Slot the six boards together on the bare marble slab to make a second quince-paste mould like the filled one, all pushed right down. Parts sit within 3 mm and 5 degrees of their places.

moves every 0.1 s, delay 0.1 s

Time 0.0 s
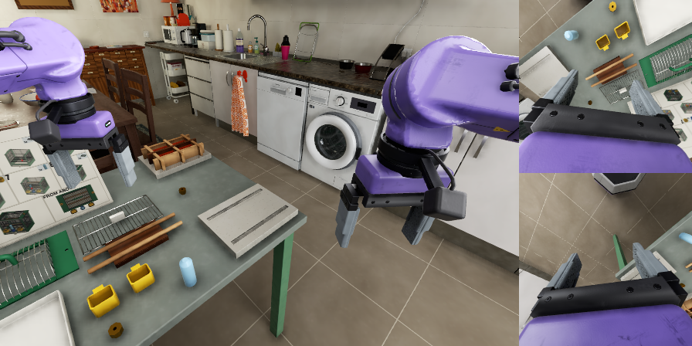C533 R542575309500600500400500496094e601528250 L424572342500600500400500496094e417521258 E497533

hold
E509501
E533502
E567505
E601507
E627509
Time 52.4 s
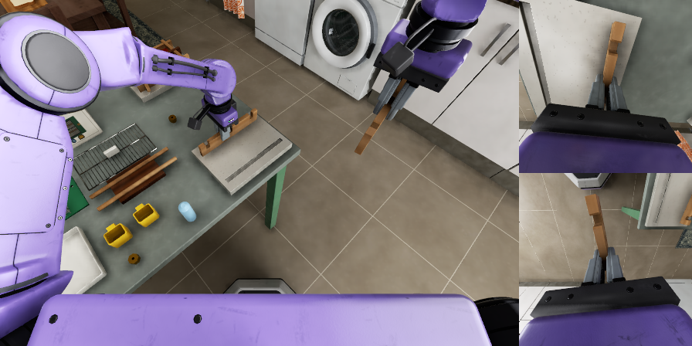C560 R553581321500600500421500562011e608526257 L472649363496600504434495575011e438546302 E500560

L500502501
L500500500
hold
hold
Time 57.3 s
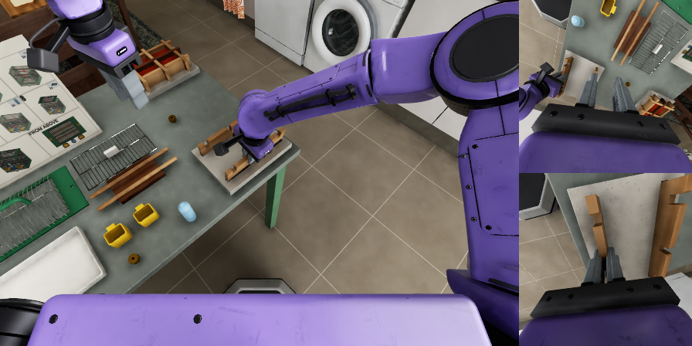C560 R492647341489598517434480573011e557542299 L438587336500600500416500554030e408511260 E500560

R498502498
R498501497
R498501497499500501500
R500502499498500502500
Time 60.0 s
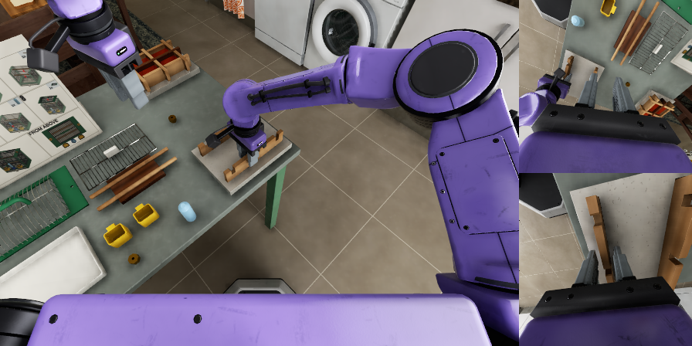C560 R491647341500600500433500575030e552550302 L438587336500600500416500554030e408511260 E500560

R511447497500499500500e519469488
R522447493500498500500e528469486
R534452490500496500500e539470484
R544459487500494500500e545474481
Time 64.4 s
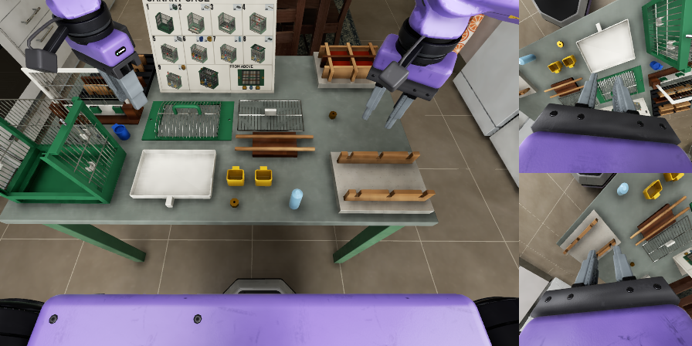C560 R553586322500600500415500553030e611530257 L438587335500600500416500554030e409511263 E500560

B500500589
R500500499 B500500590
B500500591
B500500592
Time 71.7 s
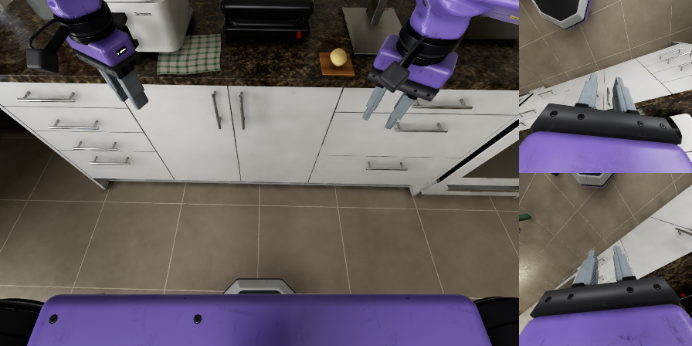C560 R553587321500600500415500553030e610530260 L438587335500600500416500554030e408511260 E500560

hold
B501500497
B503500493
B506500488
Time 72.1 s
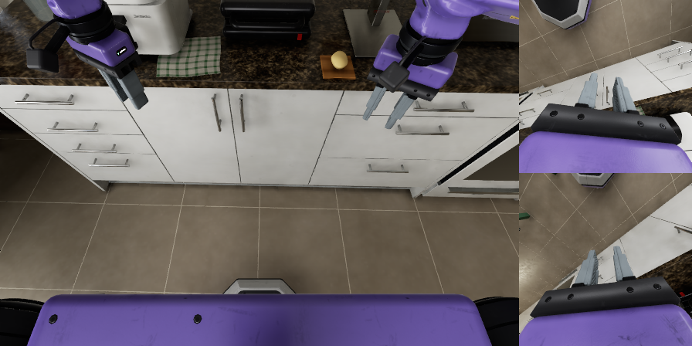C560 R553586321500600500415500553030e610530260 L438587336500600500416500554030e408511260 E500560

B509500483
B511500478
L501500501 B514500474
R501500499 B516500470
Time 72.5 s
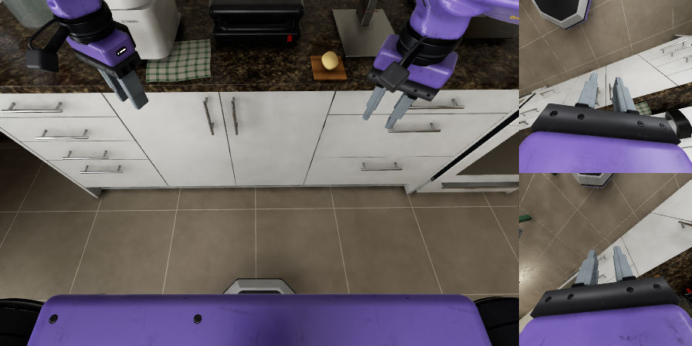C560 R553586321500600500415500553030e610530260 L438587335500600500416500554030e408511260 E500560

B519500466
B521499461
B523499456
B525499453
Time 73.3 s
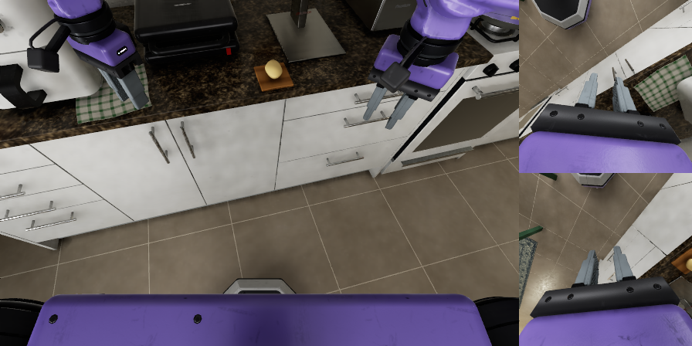C560 R553586321500600500415500553030e611530260 L438587336500600500416500554030e408511261 E500560

B535498435
B537498433
B539498429
R501500500 B540497425
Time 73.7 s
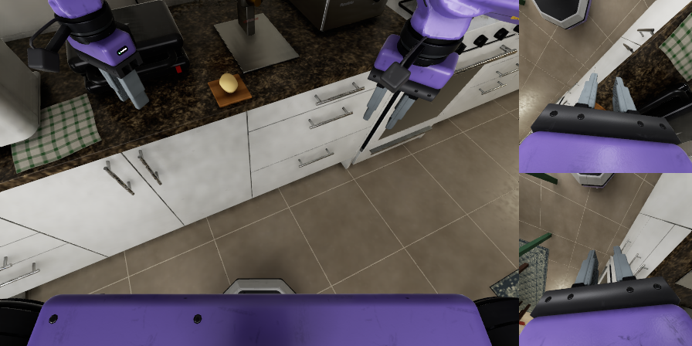C560 R553586321500600500415500553030e610530260 L439587336500600500416500554030e408511261 E500560

B542497422
L502500500 B543497421
B544497420
L501500500 B545496416
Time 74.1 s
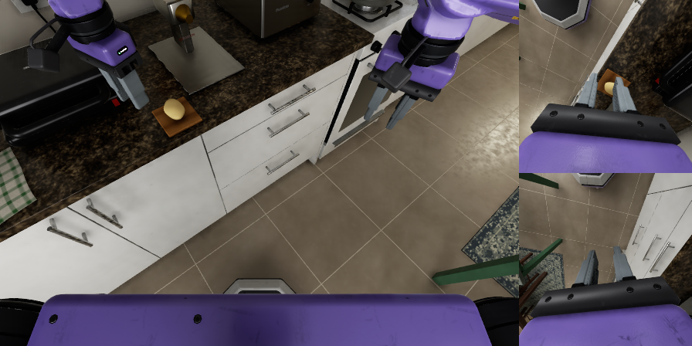C560 R553586321500600500415500553030e611530260 L439587336500600500416500554030e408511260 E500560

B547496414
B548496414
B548496414
B548496411
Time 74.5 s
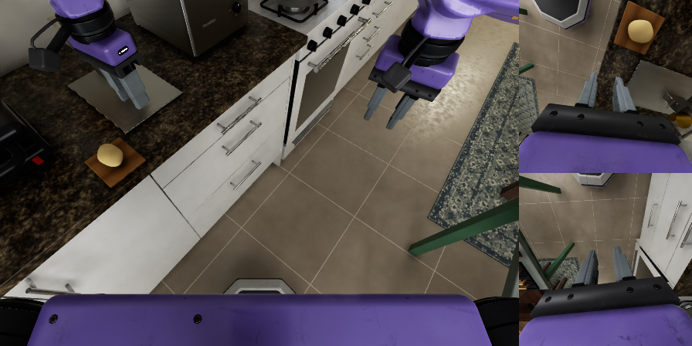C560 R553586321500600500415500553030e611530260 L439587336500600500416500554030e408511261 E500560

B549496410
B549496410
B550495409
B550495408
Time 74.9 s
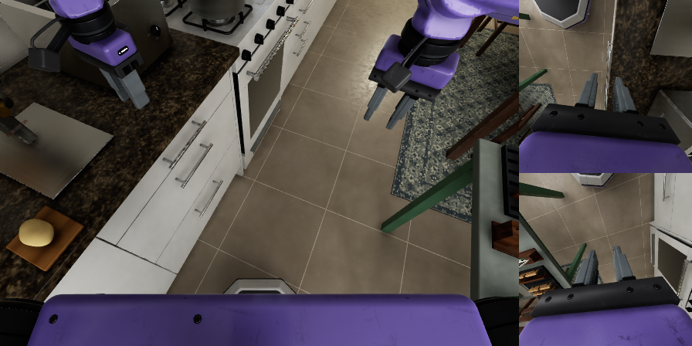C560 R553586321500600500415500553030e611530260 L439587336500600500416500554030e408511261 E500560

B550495410
B549495411
B549495411
B549495412
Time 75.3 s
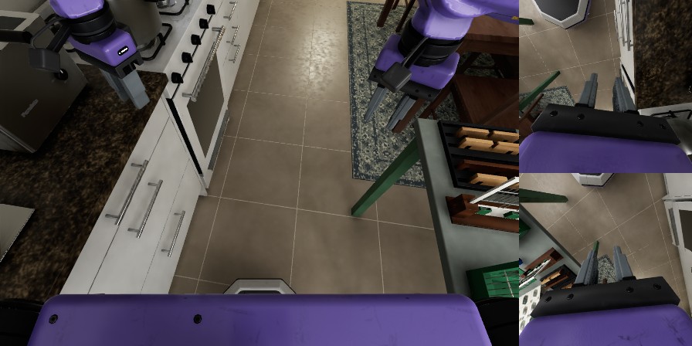C560 R553586321500600500415500553030e611530259 L439587336500600500416500554030e408511260 E500560

B548495413
B548495414
B547496416
B546496418
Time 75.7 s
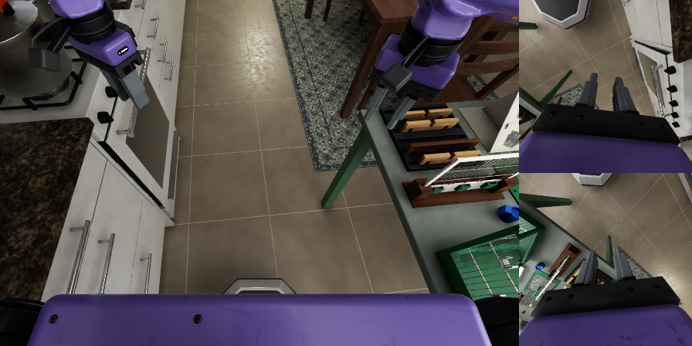C560 R553586321500600500415500553030e611530260 L439587336500600500416500554030e408511260 E500560

B544496418
B544496419
B543496423
B541496426
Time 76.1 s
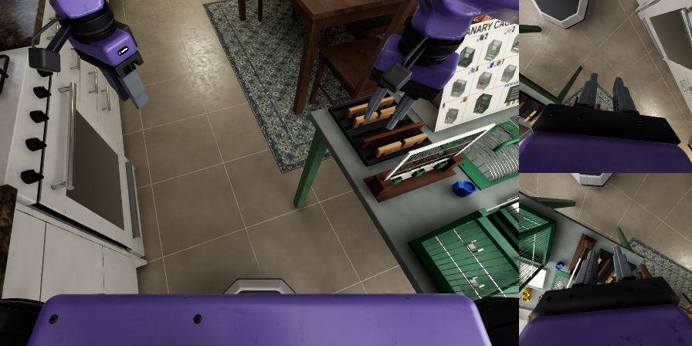C560 R553586321500600500415500553030e611530260 L439587336500600500416500554030e408511260 E500560

B539496429
B538496433
B536497437
B534497441
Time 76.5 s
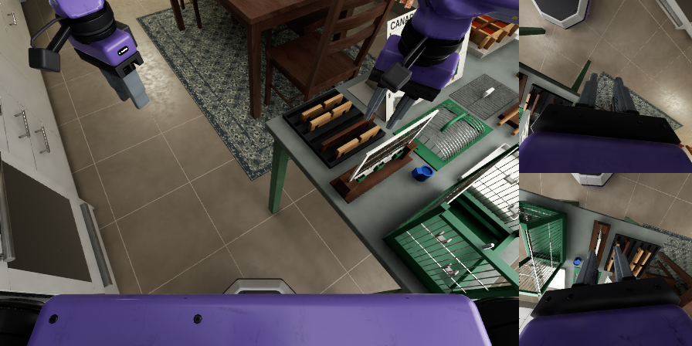C560 R553586321500600500415500553030e611530260 L439587336500600500416500554030e408511260 E500560

B533497444
B531498448
R500500500 B529498453
L499500499 B527498457
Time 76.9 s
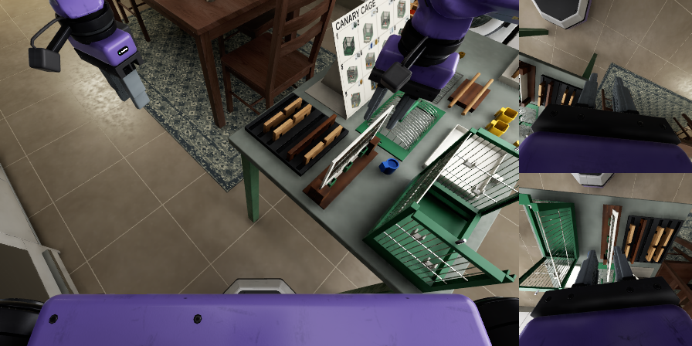C560 R553586321500600500415500553030e611530260 L439587336500600500416500554030e408511260 E500560

B525498460
B522499465
B520499468
R499499499 B518499471
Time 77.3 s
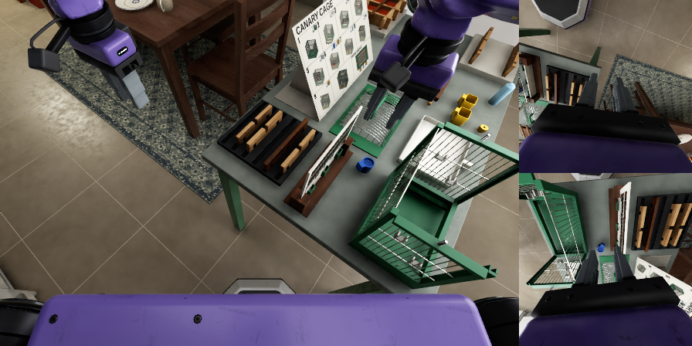C560 R553587321500600500415500553030e610530260 L438587336500600500416500554030e408511260 E500560

L500499499 B516499474
B513499479
B510499482
R499500499 L499499498 B508499486
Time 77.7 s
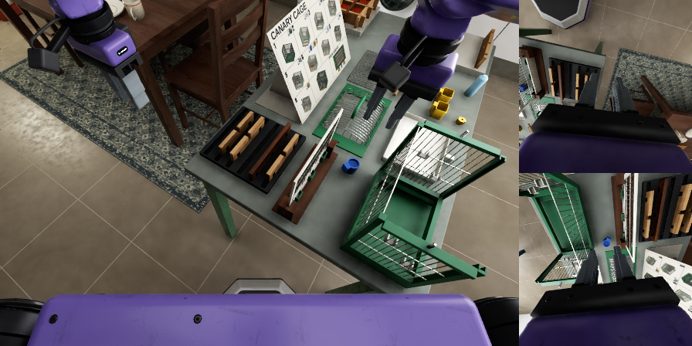C560 R553586321500600500415500553030e610530260 L438587336500600500416500554030e408511260 E500560

B506499489
L499500499 B504499493
hold
hold
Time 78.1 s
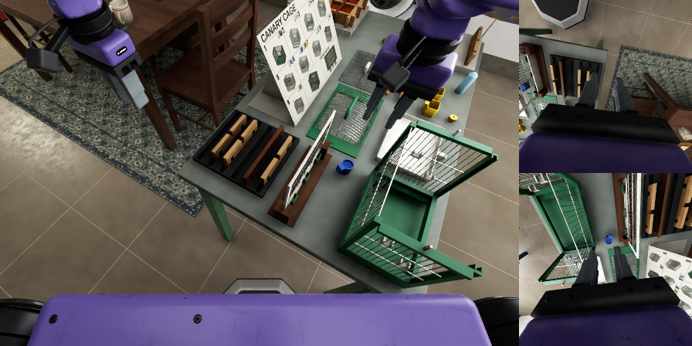C560 R553587321500600500415500553030e610530260 L438587335500600500416500554030e408511260 E500560

hold
hold
hold
hold
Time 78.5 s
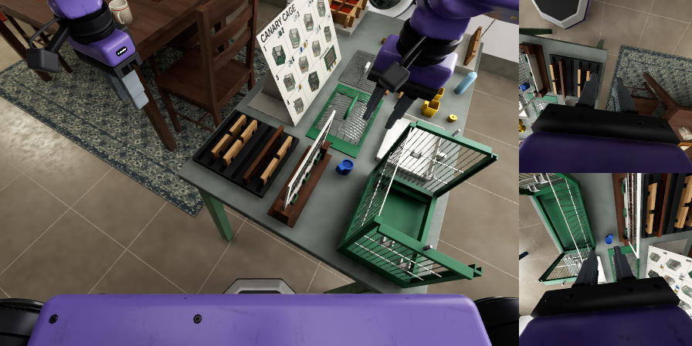C560 R553586321500600500415500553030e610530260 L438587336500600500416500554030e408511260 E500560

hold
hold
hold
R494501502 B500500500
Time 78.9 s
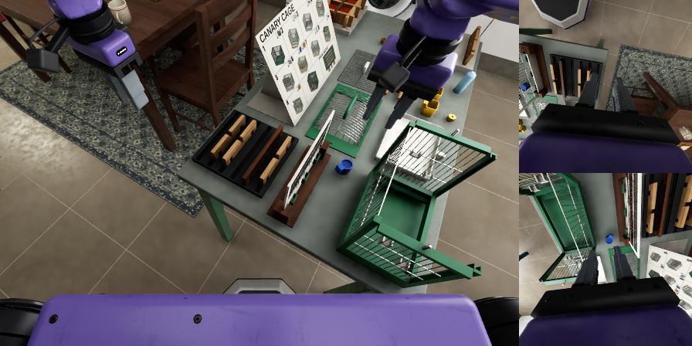C560 R553586321500600500415500553030e610530260 L438587336500600500416500554030e408511260 E500560

R486503505
R473506510
R462508514
R452511517e465491531
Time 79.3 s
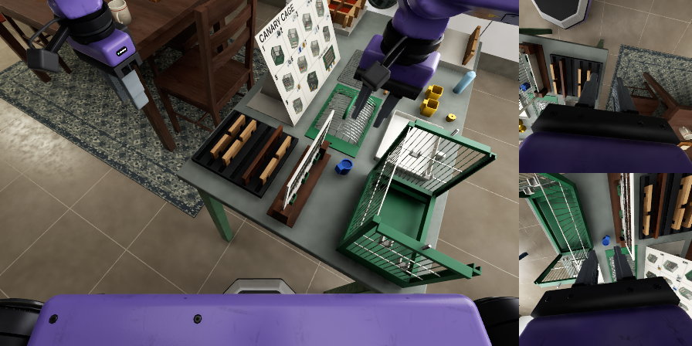C560 R545588324501600500415501553030e604527266 L438587336500600500416500554030e408511260 E500560

R447512519e461494534
R445515520e458498534
R447518520e457500532
R450526518501500501500e459506531
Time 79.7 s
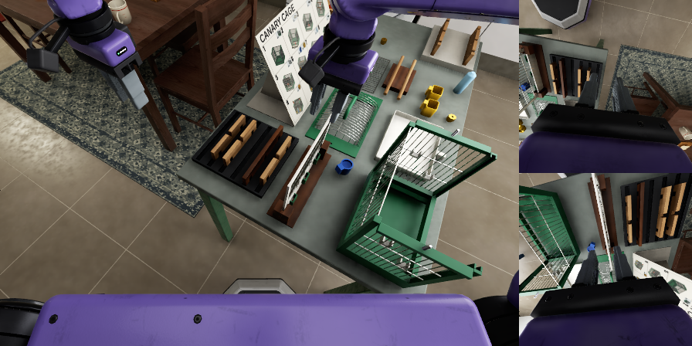C560 R528593331501600499415501553030e593525275 L438587336500600500416500554030e408511260 E500560

R455533516e463511529
R463543513e469516527
R472550510e475519524
R483556507e483522521
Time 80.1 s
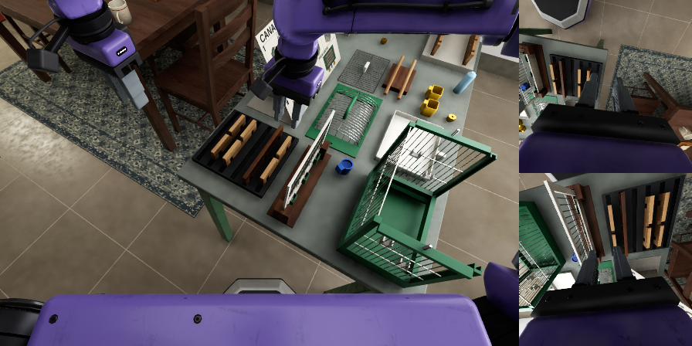C560 R513605337501600499415501553030e578528287 L438587336500600500416500554030e408511260 E500560

R490558504e488523519
R495558502e492524517
R497555501e492523516
R498547501e493521513
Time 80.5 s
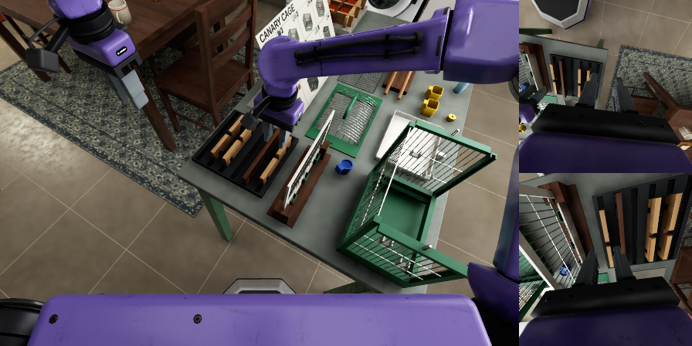C560 R509626338501600500415501553030e572536294 L438587336500600500416500554030e408511260 E500560

R499536501
R500523501
R500514500
R500508500
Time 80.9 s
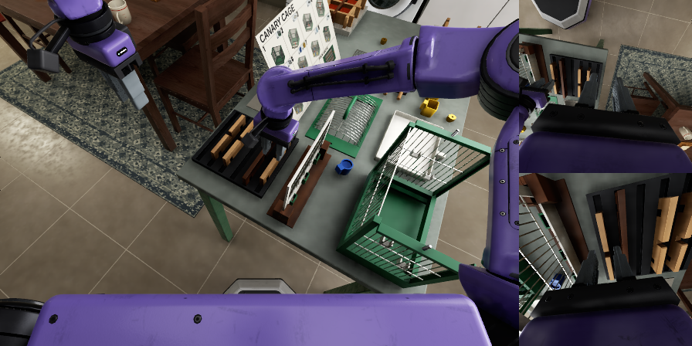C560 R508639338500600500415500553030e570543298 L438587336500600500416500554030e408511260 E500560

R500504500
hold
hold
hold
R500506499
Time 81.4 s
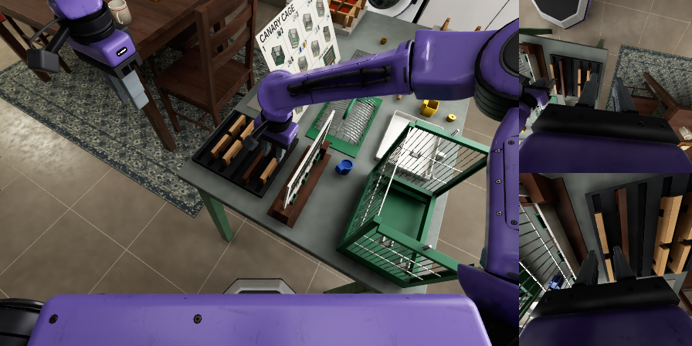C560 R508640338500600500415500553030e569544299 L438587336500600500416500554030e408511260 E500560

R500514499
R501524500
R501529500e497517507
R501528500
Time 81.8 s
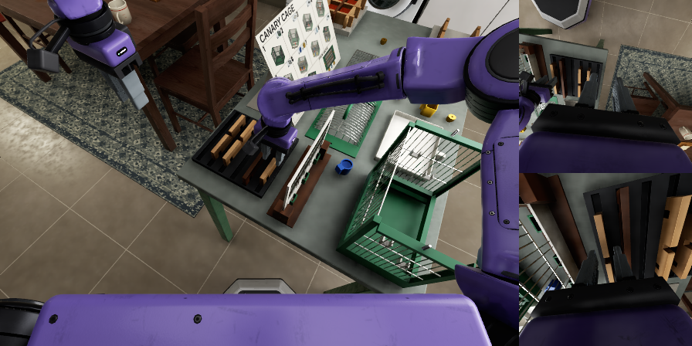C560 R509646338500600500415500553030e568546300 L438587336500600500416500554030e408511260 E500560

R500522500
R500513500
hold
hold
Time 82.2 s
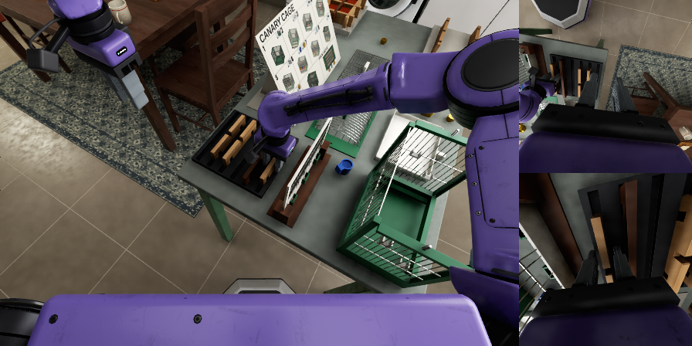C560 R508654338500600500415500553030e567551302 L438587336500600500416500554030e408511260 E500560

R500500500500500501470
hold
hold
hold
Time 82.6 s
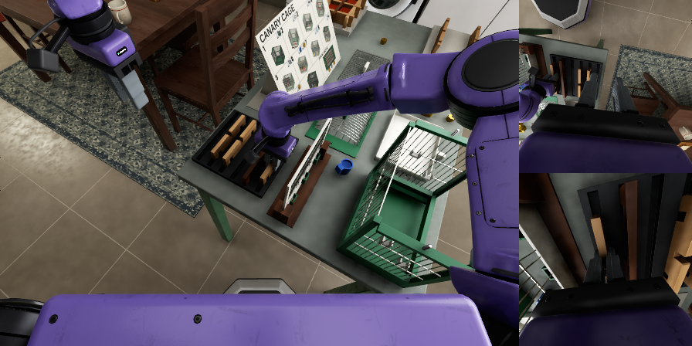C560 R508654338499600500415499553011e567551302 L438587336500600500416500554030e408511260 E500560

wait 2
R500492500
R501484500
R501472500
R500463499e507482492 L501500500
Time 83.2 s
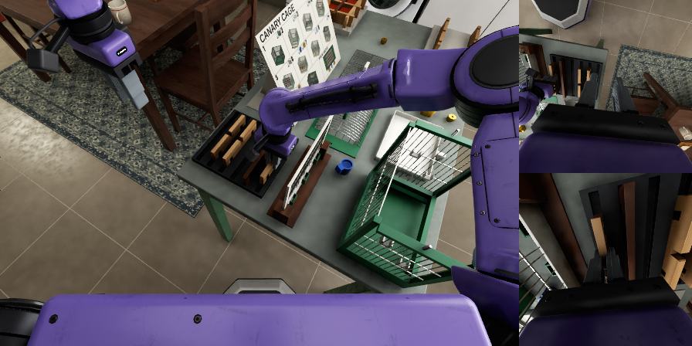C560 R509650338499600500415499553011e568549301 L438587336500600500416500554030e408511260 E500560

R499452500e509478489 L504504502
R500444500e510475487 L508509506
R500439500e509473485 L515518512
R501437500e507473484 L522526517
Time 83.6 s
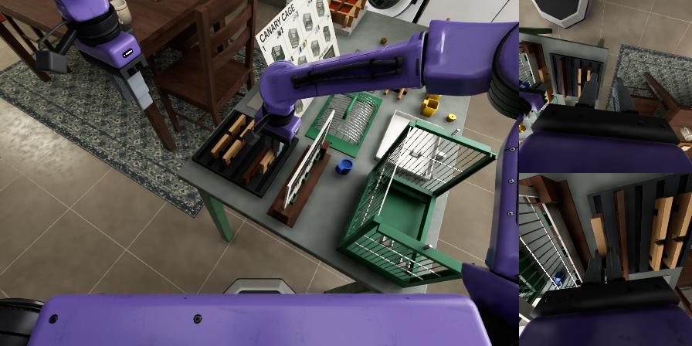C560 R509633338499600501415499553011e571542297 L440589337500600500416500554030e409511262 E500560

R500436500e505475483 L529533522
R501436500e504477483 L532537524
R503436499e504478483 L534538526
R507438497499499499500e506479482 L534539526
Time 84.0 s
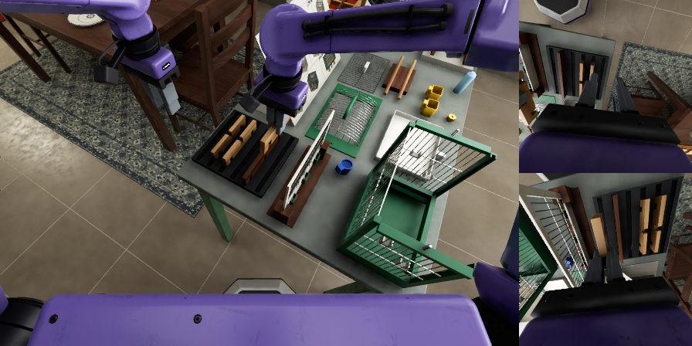C560 R509609338499600500415499553011e574532291 L450601345500600499416500554030e416514273 E500560

R515445494500496499500e513482481 L534539526
R523453491500492499500e521487481 L534540525
R532465488500486500500 L532542524
R538474487499482500500 L530544522
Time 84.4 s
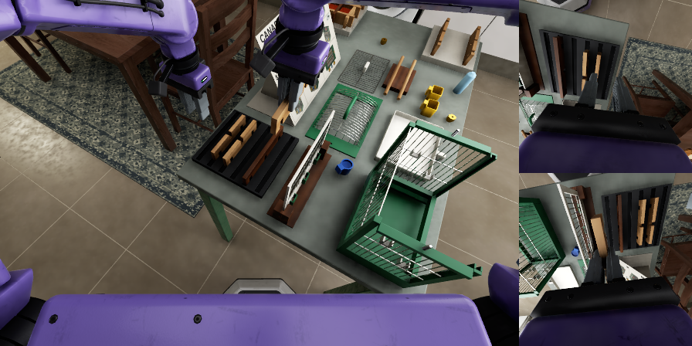C560 R515590336500600501412499548011e579525284 L463615354500600499416500554030e426522286 E500560

R544483484499479499500 L525546519
R548489482499478499500e544510480 L520546515
R551493481500477499500e547515478 L512541510
R552494481500477499500e546519477 L507532505
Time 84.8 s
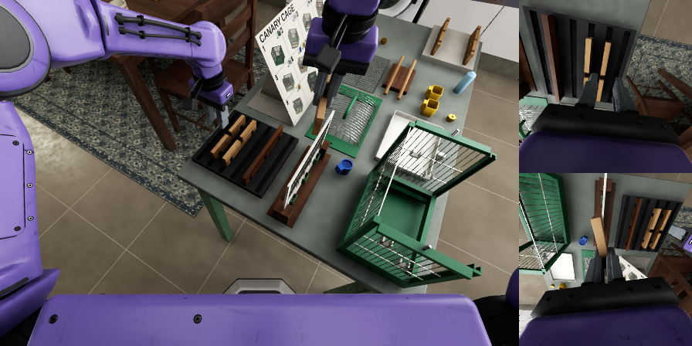C560 R530584330499600501403499523011e593526276 L472632360500600499416500554030e435534296 E500560

R551494481500478499500e542519475 L502521502
R548494481499479499500e537520475 L501513500
R538496485499483499500 L500507500
R527498490499488499500 L499504500
